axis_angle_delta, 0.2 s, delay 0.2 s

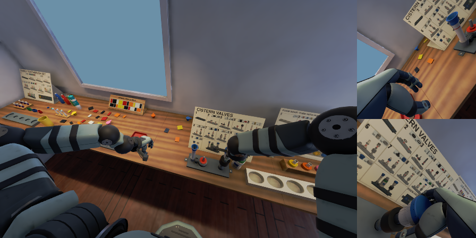R 520 -141 177, 1 0 -100, 94 -33 1, 72, tips 13 -3 104, 18 81 105, 3 81 105, -11 82 103. L 420 275 193, 0 0 -100, -100 8 0, 28, tips 13 -19 105, 20 -59 105, 5 -60 105, -8 -34 55. Base. Head 16 44. Camera 134 25 753, 69 20 -70, 28 -96 0

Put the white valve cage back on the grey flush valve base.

right position: -0.2 0.0 3.6; gripper: 7.2; thumb: 0.0 0.0 0.0; index: 0.0 -0.1 0.0; middle: 0.0 0.0 0.0; ring: 0.0 0.0 0.0
left position: 0.0 0.0 0.0; gripper: 2.8; thumb: 0.0 0.0 0.0; index: 0.0 0.0 0.0; middle: 0.0 -0.1 0.0; ring: 0.0 0.0 0.0
base: 0.0 0.0 0.0
